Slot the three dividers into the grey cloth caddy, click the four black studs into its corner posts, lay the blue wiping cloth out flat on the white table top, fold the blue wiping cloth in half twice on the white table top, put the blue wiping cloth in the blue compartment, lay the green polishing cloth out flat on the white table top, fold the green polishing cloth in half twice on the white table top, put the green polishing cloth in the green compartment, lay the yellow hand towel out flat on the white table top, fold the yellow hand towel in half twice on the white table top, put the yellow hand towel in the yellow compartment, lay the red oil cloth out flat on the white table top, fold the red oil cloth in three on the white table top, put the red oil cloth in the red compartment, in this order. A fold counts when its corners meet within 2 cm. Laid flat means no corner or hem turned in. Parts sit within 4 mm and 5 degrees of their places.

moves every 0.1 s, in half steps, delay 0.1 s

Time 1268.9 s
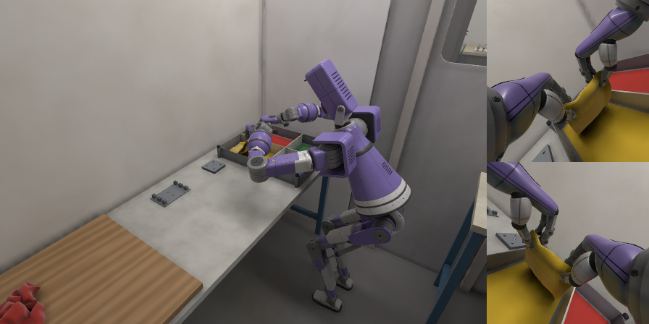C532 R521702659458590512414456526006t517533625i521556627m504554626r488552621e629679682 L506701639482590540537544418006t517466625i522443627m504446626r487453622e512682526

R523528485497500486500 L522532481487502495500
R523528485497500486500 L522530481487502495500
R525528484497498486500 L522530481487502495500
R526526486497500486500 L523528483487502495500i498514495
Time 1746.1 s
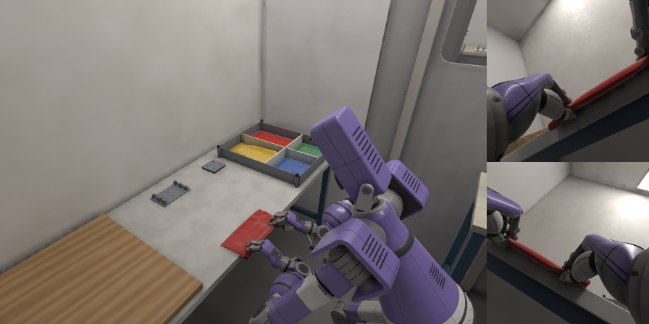C532 R527739500409536522465407508001t515535626i521551626m503552627r487548622e635713526 L502739466417536543532593483001t515464626i522447626m504448626r487451622e515724377

hold
Lm501507496
Lm501508496
hold
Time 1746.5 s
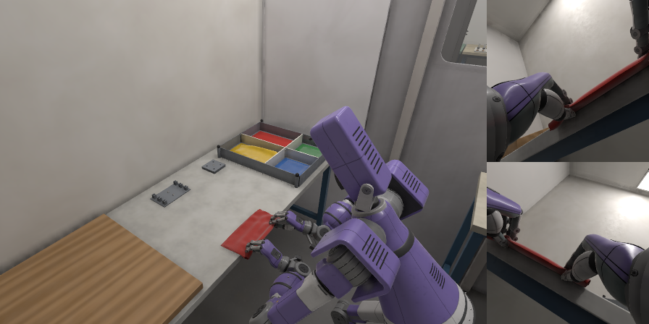C532 R527739500409536522465407508000t513538626i516553626m503553626r487548622e635713526 L502739466417536543532593483000t515462626i524448626m503447626r487452622e515724377

R498500502 L500498500
R497492505497502497500e498490509 L496490501497500497500
R493480508494502493500 L493480504494500493500
R490468510493502489500m501492496 L490466508494502491500
R487458513491502488500 L484456512491502488500
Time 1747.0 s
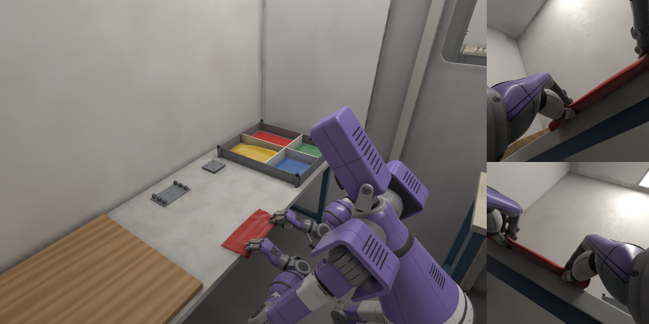C532 R526737501410539522463408510000t513538626i517553626m503552626r487547621e635711527 L501737467418539543534592481000t515462626i524448626m503448626r487453622e514724377

R481450517489500486500 L480450511488500484500
R477448517488500484500 L480448511488500484500
R475446518488500482500 L476446513488498484500e474470512
R475448518487498480500 L474446514486498483500
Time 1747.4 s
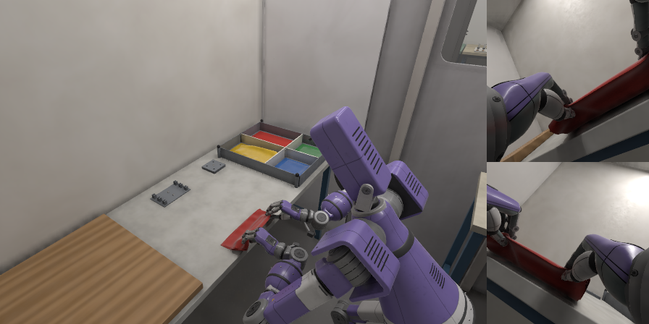C532 R522727504415550519453413518000t513538626i517553626m504552626r487547621e635705531 L498727469424551540544586474000t515462626i524448626m503448626r487453622e510719377

R475450518486498483500 L473446516486500483500
R476448520486500483500e480450523 L473444516488500482500
R478446519488500482500 L475446518488500482500
R478444519487500480500 L476446520487500480500e474464532
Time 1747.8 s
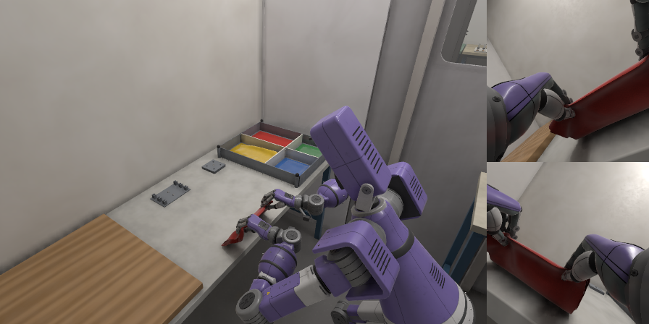C532 R517717507423562512442423526000t513538626i517553626m504552626r487547621e632696535 L493716473431564533555577467000t515462626i524448626m503449626r487453622e504713381

R476444520487500480500 L475446518487500480500
R476444520488500482500 L477448515488500484500
R478444519491500486500 L477448515489500486500
R479446517491500488500 L477446515491500488500
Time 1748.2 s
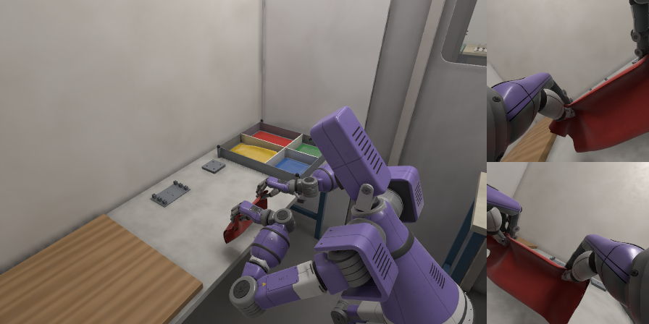C532 R512706511432573506432434532000t513538626i517553626m504552626r487547621e627684539 L488706476441576527565565460000t515462626i524448626m503449626r487453622e499706388

R481448515491502488500e479448507 L479446515491500488500e485460532
R482448512491500488500 L479446515492500490500
R486458511494500491500 L484458512494500491500
R492470508497500495500 L489472507496500493500
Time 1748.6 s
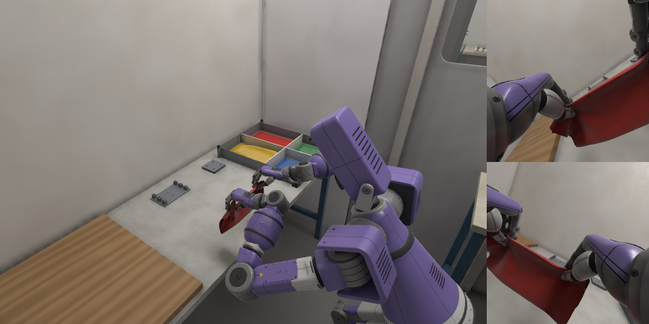C532 R508695513439580500426444536000t513538626i517553626m504552626r487547621e622674540 L484694480448583521570556455000t515461625i524448626m503450625r487453622e496698395

R497484505 L495484503
hold
hold
hold
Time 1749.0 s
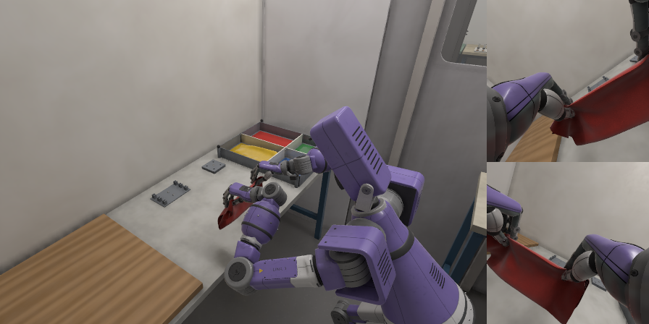C532 R507691514441581499424446537000t513538626i517553626m504552626r487547621e621671540 L483691480451585520572552454000t515461625i524448626m503450625r487453622e496695397

hold
hold
hold
hold
